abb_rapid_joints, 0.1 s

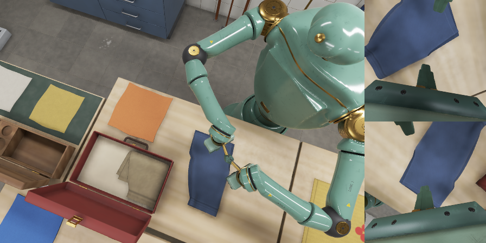R joints 92 9 -92 92 112 -96 23, 450 52 100, 1 13 -99, 100 0 1, 0. L joints 73 47 -68 114 115 -113 10, 447 184 99, 0 -13 -99, -100 0 0, 0. Torso joints 284. Base. Camera 668 130 1060, -15 -25 -96, -87 50 0
T_ROB_R: MoveAbsJ [92.4,8.6,-91.8,92.3,112.4,-96.1,22.9], vmax, fine, tool0;
T_ROB_R: g_MoveTo 0.0;
T_ROB_L: MoveAbsJ [73.3,46.8,-68.4,114.5,115.2,-112.9,10.4], vmax, fine, tool0;
T_ROB_L: g_MoveTo 0.0;
Set_torso [284.1];
Set_base [0.0,0.0,0.0];

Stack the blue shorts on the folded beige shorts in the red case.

T_ROB_R: MoveAbsJ [92.4,8.8,-91.7,92.4,112.4,-96.0,22.8], vmax, fine, tool0;
T_ROB_R: g_MoveTo 3.3;
T_ROB_L: MoveAbsJ [73.4,46.6,-68.5,114.3,115.2,-113.0,10.6], vmax, fine, tool0;
T_ROB_L: g_MoveTo 3.3;
Set_base [9.2,-23.5,2.5];
